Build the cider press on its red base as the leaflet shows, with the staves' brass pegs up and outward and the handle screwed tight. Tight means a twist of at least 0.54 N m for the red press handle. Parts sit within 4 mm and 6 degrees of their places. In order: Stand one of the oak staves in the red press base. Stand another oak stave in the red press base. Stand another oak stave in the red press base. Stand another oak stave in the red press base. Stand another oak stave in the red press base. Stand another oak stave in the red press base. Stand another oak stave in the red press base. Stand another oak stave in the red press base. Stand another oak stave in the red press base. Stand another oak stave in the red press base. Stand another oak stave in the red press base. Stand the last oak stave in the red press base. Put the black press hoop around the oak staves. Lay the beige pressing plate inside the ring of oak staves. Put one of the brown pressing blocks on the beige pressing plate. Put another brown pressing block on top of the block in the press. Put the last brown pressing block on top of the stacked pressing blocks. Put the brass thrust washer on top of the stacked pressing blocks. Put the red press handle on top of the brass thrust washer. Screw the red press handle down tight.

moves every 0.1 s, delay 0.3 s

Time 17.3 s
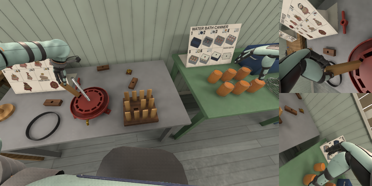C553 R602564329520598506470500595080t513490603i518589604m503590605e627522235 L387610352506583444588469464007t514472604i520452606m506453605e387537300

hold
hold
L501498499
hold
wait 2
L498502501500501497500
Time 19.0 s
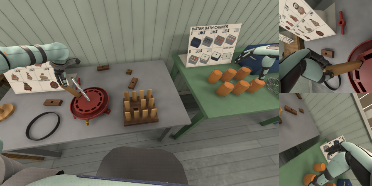C553 R602564329520598506470500595080t513490603i518589604m503590605e627522235 L385612353504583445587470461007t514472604i520452606m506453605e387539300

L520499499501500516500
L514500499501500511500
L508501499500500505500
L504501499
L502502499
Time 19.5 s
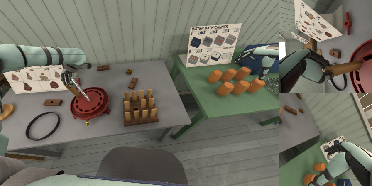C553 R601564329520598506470500595080t513490603i518589604m503590605e627522235 L394612352481582446592495460007t513472604i520452606m505452605e395538306

hold
L501499499
hold
hold
L499502499
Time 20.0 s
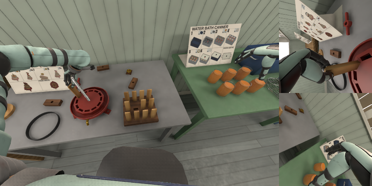C553 R602564329520598506470500595080t513490603i518589604m503590605e627522235 L395613352481582446592496460007t513472604i520452606m505453605e397539307

L499506498
L500508498
L500508499
L500506499
L500504499t501487496i499506498m500505498
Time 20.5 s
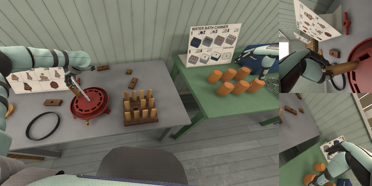C553 R602564329520598506470500595080t513490603i518589604m503590605e627522235 L395617352481582446592495460007t513472604i520452606m505453605e397540308

L499502499t500495499i500502499m500502499
Lt500501500i500499500m500499500
Lt500501500i500499500
Lt500502500i500498500m500498500
Lt500502500i500498500m500497500
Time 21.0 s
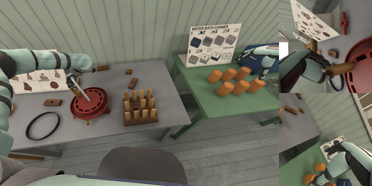C553 R601564329520598506470500595080t513490603i518589604m503590605e627522235 L395619352481582446592495460010t513474605i520451606m505452605e397542308

Lt500505500i500493500m500493500
Lt500507500i500490500m500491500
Lt500505500i500492500
Lt500502500
L500498499m500498500
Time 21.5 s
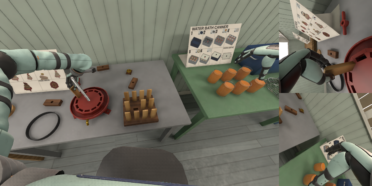C553 R601564329520598506470500595080t513490603i518589604m503590605e627522235 L395619352481582446592495460024t513480605i520443606m505444605e398542308

hold
L500497499
L499488499
L499479499
L502475499500502500500
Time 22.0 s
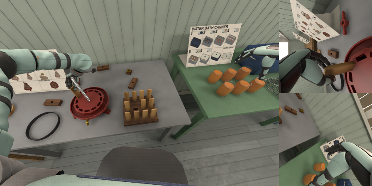C553 R601564329520598506470500595080t513490603i518589604m503590605e627522235 L395618352481582446592495460027t513481605i520441606m505441605e398542308

L506475500500505500500t500501500
L514483503500508501500
L525492507500510501500
L539499512500514500500
L549504515500517500500
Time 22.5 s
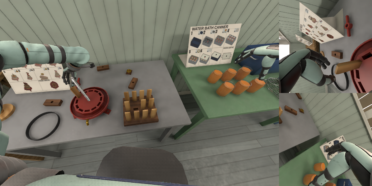C553 R602564329520598506470500595080t513490603i518589604m503590605e627522236 L398608353476582448589496454028t513481605i520441606m505441605e397535307

L553507514500518501500
L555507512500519501500
L557507507501520500500
L558507501501520500500e530510511
L558507494501520500500e529510509
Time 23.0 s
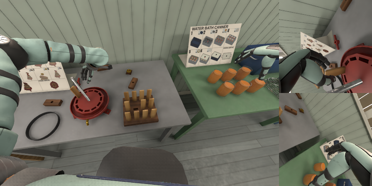C553 R601564329520598506470500595080t513490603i518589604m503590605e627522235 L423610361460581457570497429028t513481605i520441606m505441605e411538315

L557507489501520500500e530509508
L555507484501519500500e529507506
L553507480501519500500
L547506479501518500500
L541505481500515500500
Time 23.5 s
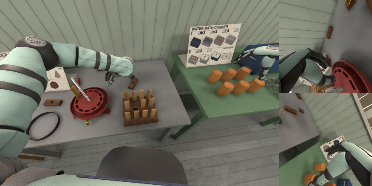C553 R601564329520598506470500595080t513490603i518589604m503590605e627522235 L455615358446581477538499408028t513481605i520441606m505441605e428542319

L531504485500511500500
L520503489500508499500
L509501494500504499500
hold
hold
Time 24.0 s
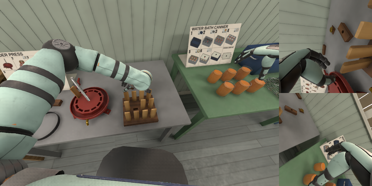C553 R601564329520598506470500595080t513490603i518589604m503590605e627522236 L475618350442581492513500401028t513481605i520441606m505441605e439544320

hold
hold
hold
hold
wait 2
L498506498
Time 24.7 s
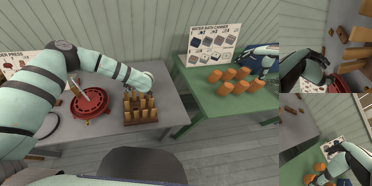C553 R601564329520598506470500595080t513490603i518589604m503590605e627522235 L476618350442581492513500401028t513481605i520441606m505441605e440544320

L499514498t500497500i500502500m500502500
L499517498t500494499i499504499
L498517499t500498500i500502500
L498515499i500501500
L499512499t500501500
L499507499
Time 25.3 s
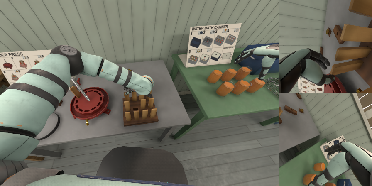C553 R601564329520598506470500595080t513490603i518589604m503590605e627522235 L476626349442581492513500401023t513478604i520443605m505443605e441549320

hold
hold
Lt500497500i500504500m500503500
Lt500495500i500506500m500505500
Li500506500m500505500
Lt500496500i500506500m500505500
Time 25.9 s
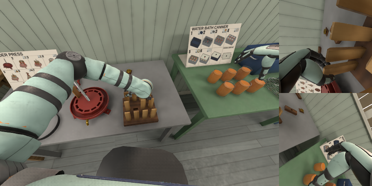C553 R601564329520598506470500595080t513490603i518589604m503590605e627522235 L476629349442581492513500401023t513478604i520443606m505443605e442552320

Lt500496500i500506500m500505500
Lt500496500i500506500m500505500
Lt500501500i500502499m500505500
Lt500498500i499503499m500501500
Lt501491497i499505498m500502498
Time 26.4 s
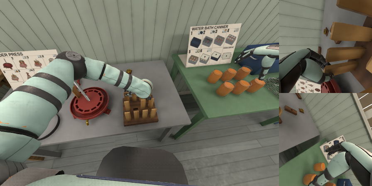C553 R601564329520598506470500595080t513490603i518589604m503590605e627522235 L476629349442581492513500401010t513473605i521451606m505450605e442552320

Lt501484495i498508498m499504498
Lt502481493i498509496m499506496
L499498499i498510496m499507497
L500494499500501500500
L500489500
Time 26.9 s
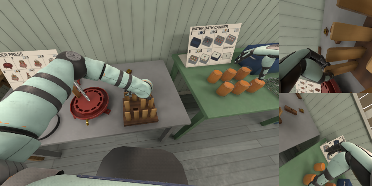C553 R601564329520598506470500595080t513490603i518589604m503590605e627522235 L476629349442581492513500401008t513472604i521453606m505452605e442552320

L500483500
L499477500e496488501
L496471500499497499500e491482500
L490466502497495498500e488478500
L479469503496494498500
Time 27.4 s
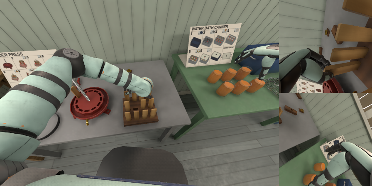C553 R601564329520598506470500595080t513490603i518589604m503590605e627522235 L476623349442581493512500401007t513472604i521453606m505452605e440547320

L467475506496493498500
L455480509496491498500
L446487509495490497500
L442489510495490497500
L441488511496491497500
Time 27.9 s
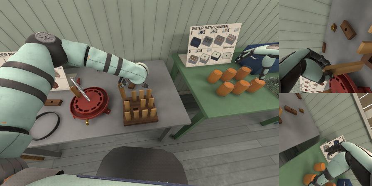C553 R601564329520598506470500595080t513490603i518589604m503590605e627522235 L465609352446583483522494403007t512472604i521453606m505452605e426536319

L442488511496491497500e459499483
L441488510496490497500e464502483
L441489510496490496500
L441490510496491496500
L442490509496491496500
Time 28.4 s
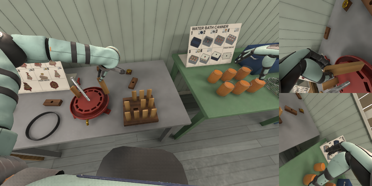C553 R602564329520598506470500595080t513490603i518589604m503590605e627522235 L434603358456583466538483409007t512472604i521453606m505452605e403535310

L445491508497491496500
L453497507498492497500i496511496m500508496
L463504506498494498500
L476515504498495498500
L487523502499495498500
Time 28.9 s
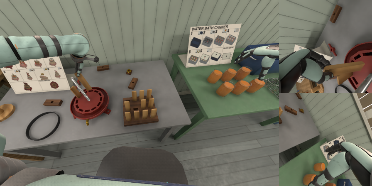C553 R602564329520598506470500595080t513490603i518589604m503590605e627522235 L402599364472583453553473420007t512472604i521453606m505452605e391536302

L494521501500497499500
L498515499
L501507498
hold
hold
